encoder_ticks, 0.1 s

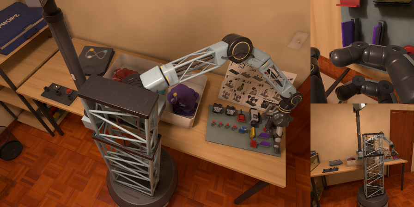R joints 51 67 -26 70 3 54 -73, 308 -766 77, -38 -5 -92, 92 12 -38, 152, tips 0 -93 175, 30 -25 119, 0 98 175, -30 -25 119. Torso joints 580. Base. Camera -507 -310 1181, 57 22 -79, 36 -93 0
2625,2810,1750,2840,2088,2660,1221,152,0,-93,175,30,-25,119,0,98,175,-30,-25,119,580,0,0,2048

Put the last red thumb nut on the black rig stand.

2622,2811,1747,2838,2085,2664,1224,152,0,-93,175,30,-25,119,0,96,176,-30,-25,119,580,0,0,2048
